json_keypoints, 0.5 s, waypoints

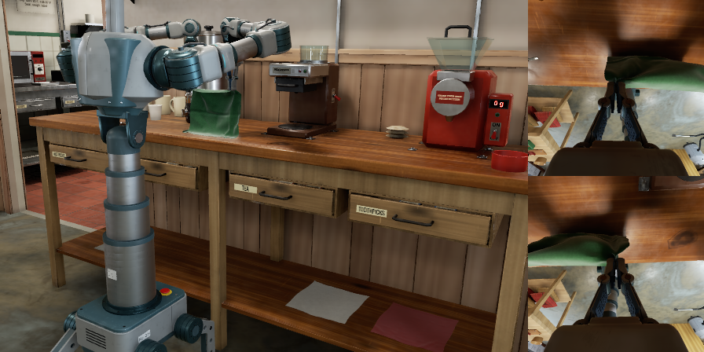R 499 -72 1093, 0 0 -100, -1 -100 0, 2. L 500 121 1092, -1 0 -100, 0 -100 0, 2. Base. Camera -1061 -1145 1226, 83 49 -25, 51 -86 1
{"right": {"points": [499.4, -72.2, 1213.3, 499.4, -61.3, 1093.3, 499.1, -83.1, 1093.3]}, "left": {"points": [501.1, 121.4, 1211.8, 499.9, 110.6, 1091.8, 500.0, 132.3, 1091.8]}, "base": [0.0, 0.0, 0.000]}

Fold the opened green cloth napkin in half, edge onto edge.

{"right": {"points": [553.3, -73.4, 1142.4, 554.4, -62.2, 1022.5, 554.2, -84.3, 1022.4]}, "left": {"points": [554.3, 121.4, 1140.7, 554.3, 110.8, 1020.7, 554.3, 131.8, 1020.7]}, "base": [0.1, 0.0, 0.000]}
